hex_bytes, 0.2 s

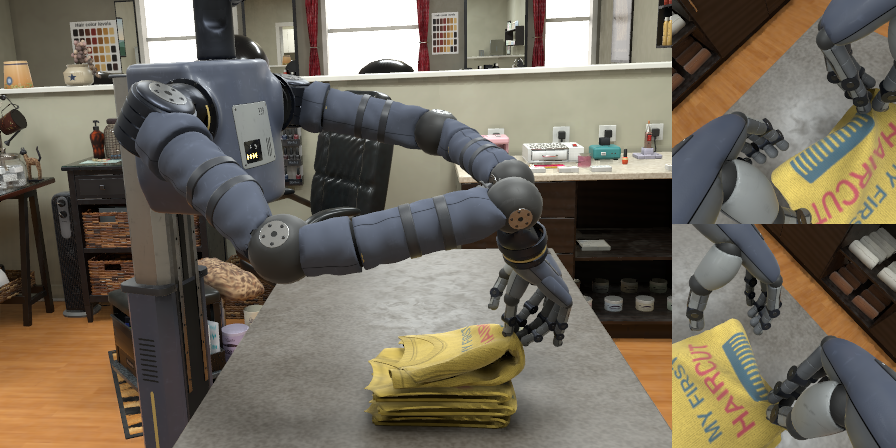R 250 402 998, -32 93 17, 91 26 33, 0, tips 16 35 126, 22 49 125, 6 49 126, -12 47 121, -27 88 110. L 278 421 1111, -44 89 -10, -80 -34 50, 65, tips 15 -7 125, 21 -87 125, 4 -87 125, -13 -87 122, -27 -85 110. Base. Camera 543, -1 23 97, 100 4 0

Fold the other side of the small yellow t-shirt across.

800800800800800800FEE8008008008008008008008008008008008008008008007F27AF8387B78018286558017F380080080E800800800800800814800800800800800800800
